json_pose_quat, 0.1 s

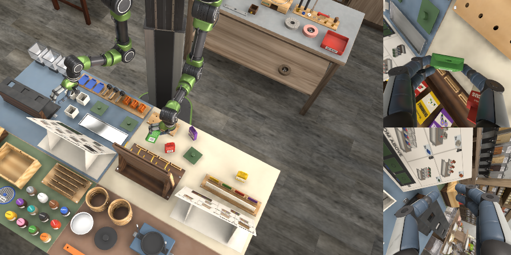R 444 -528 1056, 66 -55 -50, 38 -33 86, 32, tips 0 -25 145, 12 23 146, -12 24 147. L 498 13 904, -2 -56 -83, -12 82 -56, 50, tips 0 34 145, 12 -35 147, -12 -31 146. Base. Camera 1404 145 2602, -49 4 -87, -6 99 8
{"right": {"position": [0.444, -0.528, 1.056], "rotation": [0.451, 0.786, 0.366, 0.212], "gripper": 0.032, "thumb": [0.000, -0.025, 0.145], "index": [0.012, 0.023, 0.146], "middle": [-0.012, 0.024, 0.147]}, "left": {"position": [0.498, 0.013, 0.904], "rotation": [0.027, 0.057, -0.954, 0.294], "gripper": 0.050, "thumb": [0.000, 0.034, 0.145], "index": [0.012, -0.035, 0.147], "middle": [-0.012, -0.031, 0.146]}, "base": [0.000, 0.000, 0.000]}

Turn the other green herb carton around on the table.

{"right": {"position": [0.444, -0.528, 1.057], "thumb": [0.000, -0.025, 0.146]}, "left": {"position": [0.503, 0.003, 0.906], "rotation": [0.050, -0.043, -0.969, 0.238], "gripper": 0.035, "thumb": [0.000, 0.023, 0.143], "index": [0.012, -0.023, 0.145], "middle": [-0.012, -0.024, 0.145]}}
